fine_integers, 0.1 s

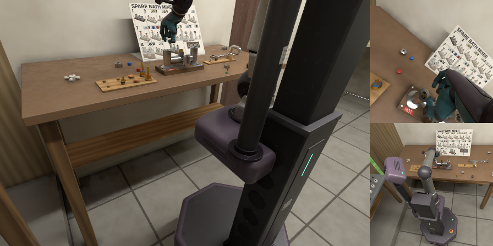R 521 49 969, 0 0 -100, 100 0 0, 15, tips 17 26 107, 17 68 108, 6 44 74, -10 41 66, -21 39 60. Base. Camera -298 524 1151, 69 -50 -53, -56 -83 5
52143,4870,96914,22181,22200,24,1483,1743,2595,10668,1714,6793,10767,646,4363,7410,-968,4074,6604,-2104,3935,5961,0,0,0

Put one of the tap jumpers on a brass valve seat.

51148,8011,98052,22164,22203,27,880,1744,3009,10669,1804,6375,10842,646,4366,7424,-972,4046,6560,-2077,3940,5973,1,10,0
